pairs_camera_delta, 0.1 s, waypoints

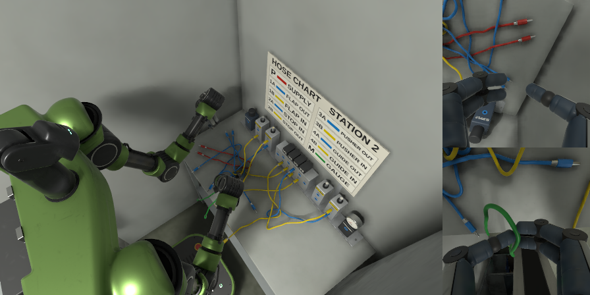R 21 216 1264, 10 52 85, 56 67 -48, 0, tips 0 -9 130, 12 8 131, -12 8 132. L -62 -118 1371, 10 52 85, -74 -53 41, 24, tips 0 21 130, 12 -20 131, -12 -20 131. Base. Camera 1277, -10 -52 -85

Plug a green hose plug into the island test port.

R: position x=+16 y=-5 z=-46 rotation rx=-0.3 ry=-1.6 rz=-2.5 thumb thumb_x=+0 thumb_y=+9 thumb_z=-5 index index_x=+0 index_y=-5 index_z=-2 middle middle_x=+0 middle_y=-7 middle_z=-4 | L: position x=-1 y=+1 z=+1 rotation rx=+0.2 ry=+0.3 rz=+0.6 grip=-1 thumb thumb_x=+0 thumb_y=-1 thumb_z=-1 index index_x=+0 index_y=+0 index_z=+0 middle middle_x=+0 middle_y=+1 middle_z=+0 | base forward=+0 left=+0 turn_left=+0.0
